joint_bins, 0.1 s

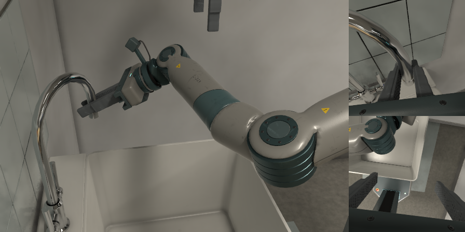R joints 105 35 -79 114 -70 102 -97, 505 -137 1296, 0 0 -100, 0 -100 0, 128. L joints 67 8 -80 85 12 -66 69, 806 -113 1087, 83 -23 -50, -27 -96 0, 23. Torso joints 856. Camera 730 706 1577, -15 -83 -54, -98 18 0

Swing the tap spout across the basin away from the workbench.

128 128 128 128 128 128 128 255 128 125 129 122 129 130 127 34 128
